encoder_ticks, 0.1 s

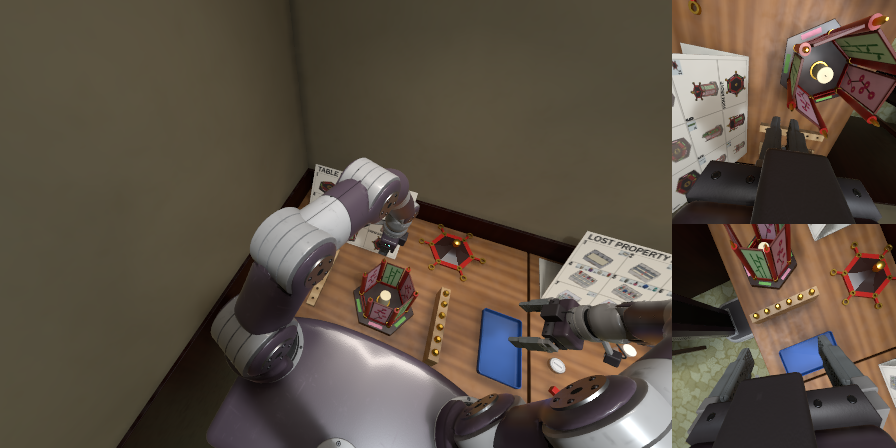R joints 39 9 61 79 30 47 -141, 358 -322 1132, 9 40 -91, 98 -21 0, 92. L joints -20 40 42 65 -8 35 -63, 479 56 1050, 1 8 -100, -100 -1 -1, 12. Torso joints 947. Base. Camera 9 26 1813, 53 23 -81, 39 -92 0
2487,2147,2739,2952,2394,2578,446,92,1824,2505,2520,2789,1959,2441,1329,12,947,0,0,2048

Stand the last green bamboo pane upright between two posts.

2488,2147,2739,2951,2394,2578,445,92,1899,2494,2527,2807,1946,2425,1266,12,947,0,0,2048
